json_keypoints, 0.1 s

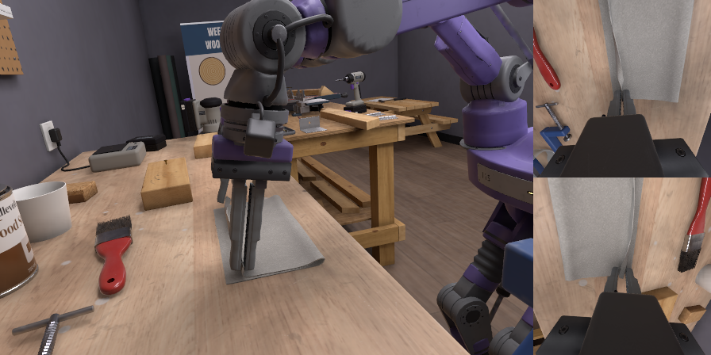R 683 79 904, 36 -1 -93, 93 -1 36, 13. L 690 292 901, 21 0 -98, -98 1 -21, 4. Camera 713 664 1107, -16 -94 -29, -97 20 -11
{"right": {"points": [640.3, 79.6, 1016.0, 668.0, 78.9, 898.1, 698.9, 78.6, 910.0]}, "left": {"points": [664.4, 291.4, 1018.8, 678.0, 291.8, 899.0, 701.2, 291.6, 904.0]}}

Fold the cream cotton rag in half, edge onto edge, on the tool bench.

{"right": {"points": [639.7, 79.8, 1016.2, 667.5, 79.2, 898.3, 698.3, 78.8, 910.2]}, "left": {"points": [663.7, 291.5, 1019.3, 672.6, 292.0, 898.4, 705.3, 291.7, 905.5]}}
